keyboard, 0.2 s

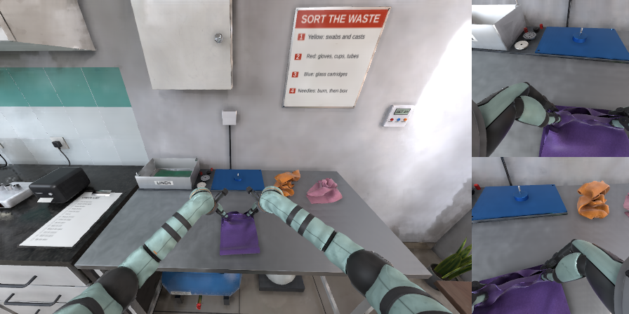R 59 570 486, -63 78 2, 53 41 74, 0, tips 10 33 105, 18 42 105, 2 41 106. L -48 569 477, 63 78 -1, 49 -41 -77, 0, tips 13 -32 105, 16 -43 106, 4 -40 106. Base. Head 1 27. Camera 599, 0 50 87, 100 0 0

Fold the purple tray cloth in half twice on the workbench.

R> w1 L> f2 w1
